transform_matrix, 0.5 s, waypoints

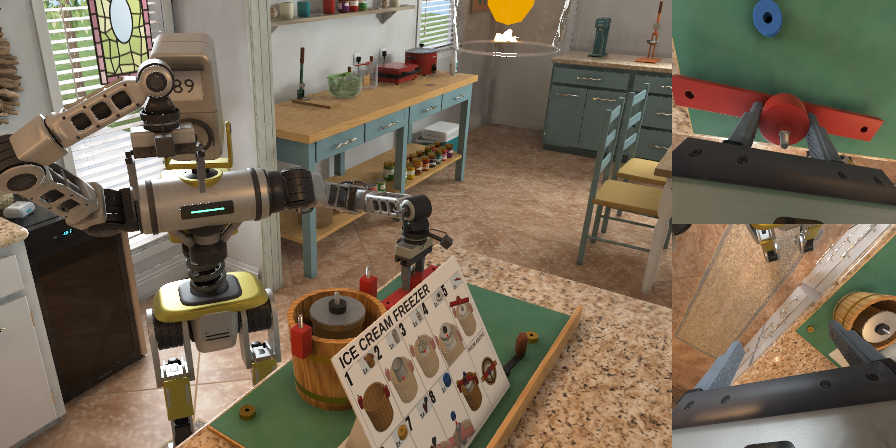R 267 -82 427, 0 0 -100, 0 100 0, 110. L 149 508 50, 1 0 -100, 53 -85 1, 54. Base. Camera 1357 -123 824, -86 30 -41, 33 94 0
right matrix: -1.000 0.000 0.000 0.267 0.000 1.000 0.000 -0.082 0.000 0.000 -1.000 0.427; gripper: 0.110
left matrix: 0.849 0.529 0.005 0.149 0.529 -0.849 -0.003 0.508 0.003 0.005 -1.000 0.050; gripper: 0.054
base: 0.000 0.000 0.000

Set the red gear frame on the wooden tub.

right matrix: -1.000 0.000 0.000 0.267 0.000 1.000 0.000 -0.082 0.000 0.000 -1.000 0.426
left matrix: 0.829 0.540 0.145 0.229 0.551 -0.833 -0.046 0.420 0.096 0.118 -0.988 0.207; gripper: 0.044
